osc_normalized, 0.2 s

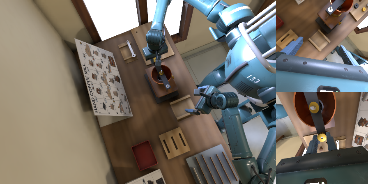R 394 -257 198, 0 0 -100, 100 0 0, 28. L 317 17 238, 28 -41 -87, -82 -58 0, 110. Base. Camera 576 215 1241, -3 -31 -95, -93 37 -9

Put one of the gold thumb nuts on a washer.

[0.002, -0.003, 0.000, 0.000, 0.000, 0.000, 0.28, 0.000, 0.000, 0.000, 0.000, 0.000, 0.000, -1.00, 0.000, 0.000, 0.000]
